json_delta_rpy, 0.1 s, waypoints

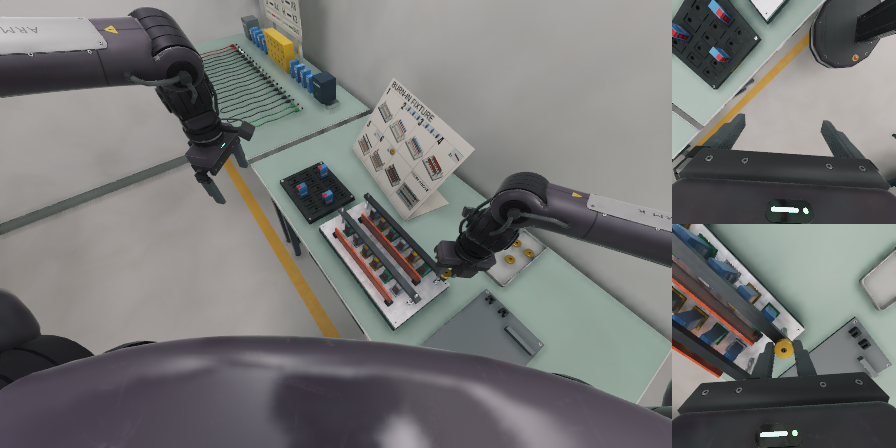R 374 -263 117, 0 0 -100, -3 -100 0, 27. L 508 283 272, 0 -1 -100, -99 16 0, 110. Base. Camera 127 5 698, 54 4 -84, 7 -100 0

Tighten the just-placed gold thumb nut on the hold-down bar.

{"right": {"position": {"x": 0.0, "y": 0.0, "z": 0.5}, "rotation": {"roll": 0.0, "pitch": 0.0, "yaw": -0.2}, "grip": 0.38}, "left": {"position": {"x": -0.6, "y": -0.2, "z": 0.6}, "rotation": {"roll": 0.0, "pitch": -0.1, "yaw": 0.8}}, "base": {"forward": -0.1, "left": -0.1, "turn_left": 0.0}}
